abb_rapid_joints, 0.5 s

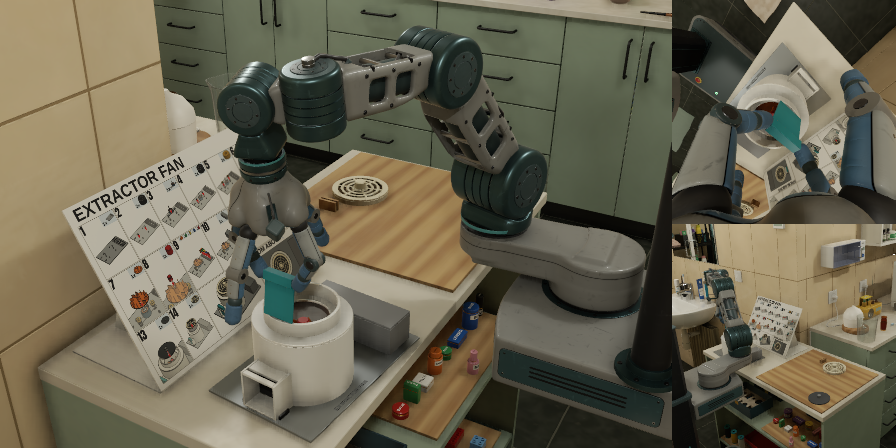R joints -3 -70 30 67 58 89 20, 402 361 205, -1 -11 -99, 100 -8 0, 45, tips 0 -32 156, 97 0 156, 0 32 157, -98 0 155. Torso joints 519. Base. Camera -161 1140 797, 46 -75 -47, -86 -51 -1
MoveAbsJ [-3.5,-69.8,29.7,67.4,57.5,88.7,20.3], vmax, fine, tool0;
g_MoveTo 44.8;
Set_thumb [0.0,-31.7,156.5];
Set_index [97.3,0.0,155.8];
Set_middle [0.0,32.1,156.8];
Set_ring [-97.7,0.0,155.4];
Set_torso [519.0];
Set_base [0.0,0.0,0.0];

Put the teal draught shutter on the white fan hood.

MoveAbsJ [-15.8,-57.6,34.8,64.3,54.2,87.6,23.9], vmax, fine, tool0;
g_MoveTo 30.1;
Set_thumb [0.0,-24.6,154.1];
Set_index [97.0,0.0,155.9];
Set_middle [0.0,21.8,153.1];
Set_ring [-97.4,0.0,155.5];
Set_base [0.2,0.0,0.0];
